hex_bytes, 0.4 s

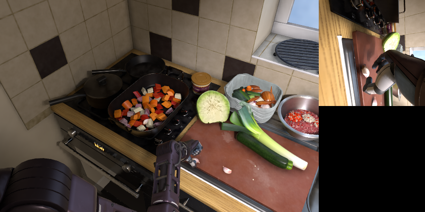R 101 811 576, 54 84 -8, 15 0 99, 14, tips 14 20 90, 14 58 91, 5 36 62, -8 34 55, -18 33 49. Camera 1741, -3 68 73, 100 4 0

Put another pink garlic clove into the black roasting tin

85180F8AC800800800CFA7FE7E18127FE82881480480081480080080080A80080C
